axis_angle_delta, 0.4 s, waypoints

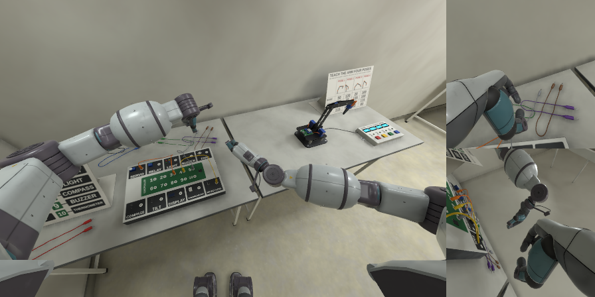R 616 -52 151, 77 28 -58, 29 66 70, 5, tips 24 40 133, 27 77 136, 9 54 93. L 739 173 174, 4 -6 -100, -84 -54 0, 6, tips 24 -39 133, 26 -77 136, 9 -54 93. Base. Head 0 51. Camera 134 0 740, 63 0 -78, 0 -100 0

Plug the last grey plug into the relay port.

right position: 0.0 0.0 0.0; index: 0.0 0.0 0.0; middle: 0.0 0.0 -0.1
left position: 6.6 1.0 -2.3; rotation: -0.47 -0.45 0.76 28.1; gripper: 0.6; thumb: 0.0 0.0 0.0; index: 0.0 0.0 0.0; middle: 0.0 0.0 0.0
base: 0.0 0.0 0.0
head: -0.1 -0.2
